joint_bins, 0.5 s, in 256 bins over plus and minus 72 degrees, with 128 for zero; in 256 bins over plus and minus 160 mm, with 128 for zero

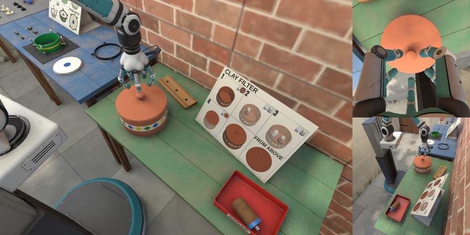R joints 18 19 116 0 44 160, 501 -144 248, 0 0 -100, -100 -3 0, 70, tips 0 -43 146, 41 -13 146, 25 35 146, -26 35 146, -41 -14 146. Torso joints 755. Base. Camera 14 -578 805, 55 29 -78, 47 -89 0

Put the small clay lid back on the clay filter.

done
